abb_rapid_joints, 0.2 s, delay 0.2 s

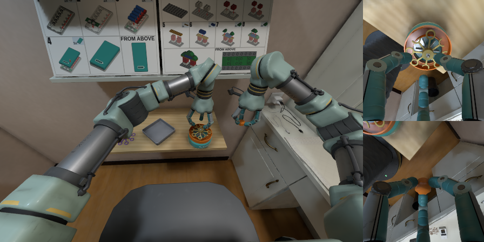R joints 77 48 -57 102 150 -152 -168, 487 -300 159, -1 0 -100, 22 -98 0, 23, tips 0 -20 145, 16 9 145, -18 9 145. L joints 86 -8 -74 67 -147 130 5, 509 -114 137, 0 0 -100, 93 -37 0, 44, tips 0 29 146, 27 -15 146, -26 -15 146. Torso joints 306. Base. Head -3 44. Camera 109 -7 544, 71 -3 -70, -5 -100 0
T_ROB_R: MoveAbsJ [77.2,48.4,-57.4,102.0,149.9,-152.5,-168.2], vmax, fine, tool0;
T_ROB_R: g_MoveTo 22.9;
T_ROB_R: Set_thumb [0.0,-19.6,145.2];
T_ROB_R: Set_index [16.3,8.9,145.4];
T_ROB_R: Set_middle [-17.8,9.4,145.2];
T_ROB_L: MoveAbsJ [86.5,-7.5,-74.2,67.5,-147.0,130.2,4.5], vmax, fine, tool0;
T_ROB_L: g_MoveTo 44.3;
T_ROB_L: Set_thumb [0.0,29.5,146.4];
T_ROB_L: Set_index [26.6,-15.0,146.1];
T_ROB_L: Set_middle [-26.5,-14.9,146.1];
Set_torso [305.7];
Set_base [0.0,0.0,0.0];
Set_head [-2.8,44.0];

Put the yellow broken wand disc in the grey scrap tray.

T_ROB_R: g_MoveTo 8.1;
T_ROB_R: Set_thumb [0.0,-7.4,139.6];
T_ROB_R: Set_index [-1.0,-1.7,135.3];
T_ROB_R: Set_middle [-0.2,0.0,135.3];
T_ROB_L: MoveAbsJ [85.7,-9.3,-74.3,64.8,-147.5,129.0,5.3], vmax, fine, tool0;
T_ROB_L: g_MoveTo 44.4;
T_ROB_L: Set_thumb [0.0,30.5,146.4];
T_ROB_L: Set_index [26.6,-15.0,147.1];
T_ROB_L: Set_middle [-26.5,-14.9,147.1];
Set_base [-0.1,0.1,0.0];
